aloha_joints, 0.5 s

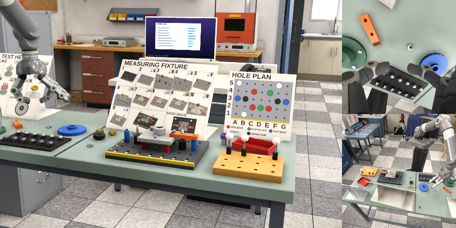R joints -63 54 -15 73 -3 63 59, 457 547 88, 2 -1 -100, 87 -50 2, 34, tips 0 -30 158, 30 125 157, 0 27 160, -30 125 157. Torso joints 863. Base. Camera -62 -912 440, 62 74 -26, 77 -64 1
[-1.107, 0.946, -0.262, 1.275, -0.059, 1.105, 1.035, 0.22, 0.000, -0.030, 0.158, 0.030, 0.125, 0.157, 0.000, 0.027, 0.160, -0.030, 0.125, 0.157, 0.863, 0.000, 0.000, 0.000]

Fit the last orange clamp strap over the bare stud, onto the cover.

[-1.156, 1.201, -0.192, 0.900, -0.154, 1.235, 0.892, 0.22, 0.000, -0.030, 0.158, 0.030, 0.125, 0.157, 0.000, 0.027, 0.160, -0.030, 0.124, 0.157, 0.863, 0.000, 0.000, 0.000]
